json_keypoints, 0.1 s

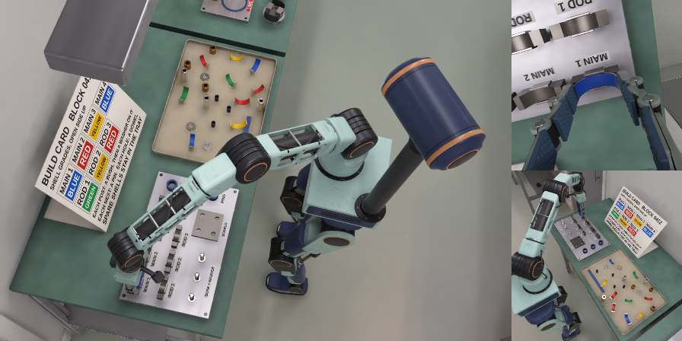R 511 453 71, 0 0 -100, -1 100 0, 53. Base. Camera 256 789 1641, 0 -43 -90, -97 -21 10
{"arm": {"points": [510.7, 452.5, 190.9, 511.5, 416.4, 70.8, 510.7, 489.2, 71.0]}, "base": [0.0, 0.0, 0.000]}

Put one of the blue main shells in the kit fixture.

{"arm": {"points": [511.7, 452.5, 191.0, 513.6, 409.6, 71.0, 512.8, 495.3, 71.0]}, "base": [0.0, -0.1, 0.000]}
